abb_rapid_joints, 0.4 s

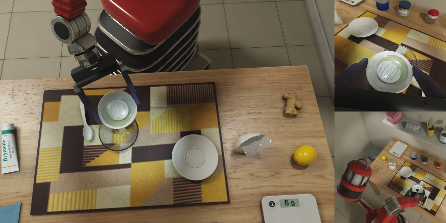R joints -19 19 133 -87 -34 -132, 450 311 101, 21 66 -72, 93 -36 -6, 123. Camera 555 612 873, -25 -22 -94, -67 75 0
MoveAbsJ [-19.3,19.1,132.5,-87.3,-33.8,-131.7], vmax, fine, tool0;
g_MoveTo 123.0;

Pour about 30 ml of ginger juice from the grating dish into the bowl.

MoveAbsJ [-19.2,18.8,132.7,-87.3,-33.5,-131.9], vmax, fine, tool0;
g_MoveTo 113.5;
